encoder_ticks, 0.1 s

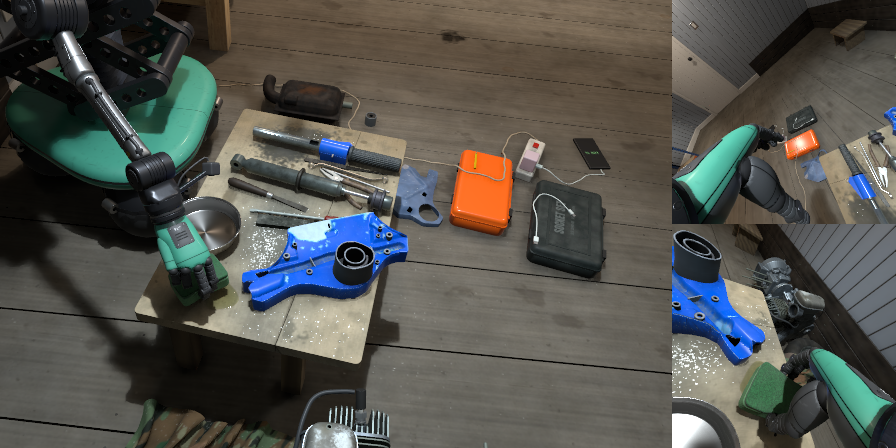R joints 7 15 35 69 14 -29 16, 355 -585 48, 1 0 -100, 64 -77 0, 48, tips 15 11 125, 24 74 126, 7 75 126, -10 40 64, -21 39 57. L joints 66 -1 -50 94 4 -99 51, 592 -76 426, 0 0 -100, -100 0 0, 96, tips 15 12 123, 21 -106 124, 4 -106 125, -13 -107 122, -28 -104 102. Torso joints 69. Camera 590 -1219 929, 1 68 -74, 99 8 8
2131,2220,2445,2830,2202,1713,2225,48,15,11,125,24,74,126,7,75,126,-10,40,64,-21,39,57,2804,2035,1474,3118,2098,920,2629,96,15,12,123,21,-106,124,4,-106,125,-13,-107,122,-28,-104,102,69

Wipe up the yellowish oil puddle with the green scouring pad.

2205,2153,2512,2818,2032,1683,2320,33,15,16,125,24,71,125,6,72,126,-10,40,64,-21,39,58,2804,2035,1474,3118,2098,920,2629,96,15,12,123,21,-106,124,4,-106,125,-13,-107,122,-28,-104,102,69
